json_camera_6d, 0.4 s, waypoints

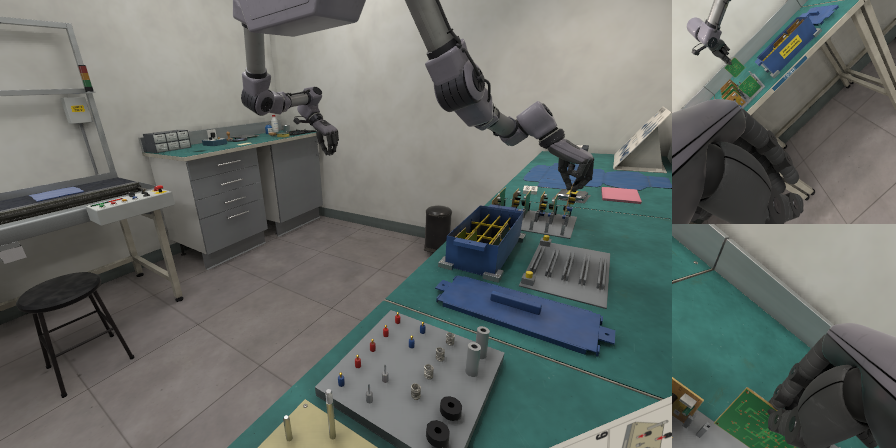R 676 -109 956, 11 94 33, 81 11 -57, 0, tips 14 41 124, 21 52 126, 5 51 124, -12 42 56, -28 39 51. L -33 -311 1443, 16 93 33, -68 -14 72, 8, tips 15 -35 124, 21 -58 125, 5 -58 125, -11 -40 66, -27 -38 59. Base. Camera 427, -6 -93 -36
{"right": {"position": [0.676, -0.109, 0.956], "rotation": [0.572, -0.333, 0.750, 0.813, 0.110, -0.571], "gripper": 0.000, "thumb": [0.014, 0.041, 0.124], "index": [0.021, 0.052, 0.126], "middle": [0.005, 0.051, 0.124], "ring": [-0.012, 0.042, 0.056], "little": [-0.028, 0.039, 0.051]}, "left": {"position": [-0.033, -0.311, 1.443], "rotation": [-0.715, 0.342, -0.609, -0.680, -0.139, 0.720], "gripper": 0.008, "thumb": [0.015, -0.035, 0.124], "index": [0.021, -0.058, 0.125], "middle": [0.005, -0.058, 0.125], "ring": [-0.011, -0.040, 0.066], "little": [-0.027, -0.038, 0.059]}, "base": [0.000, 0.000, 0.000]}

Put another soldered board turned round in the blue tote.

{"right": {"position": [0.663, -0.136, 0.939], "rotation": [0.482, -0.344, 0.806, 0.870, 0.075, -0.488], "gripper": 0.000, "thumb": [0.020, 0.074, 0.105], "index": [0.019, 0.030, 0.115], "middle": [0.005, 0.037, 0.116], "ring": [-0.012, 0.043, 0.055], "little": [-0.027, 0.040, 0.051]}, "left": {"position": [-0.033, -0.311, 1.443], "rotation": [-0.715, 0.342, -0.609, -0.680, -0.140, 0.720], "gripper": 0.008, "thumb": [0.015, -0.036, 0.124], "index": [0.021, -0.059, 0.125], "middle": [0.005, -0.058, 0.125], "ring": [-0.011, -0.040, 0.066], "little": [-0.028, -0.038, 0.059]}, "base": [0.000, 0.000, 0.000]}
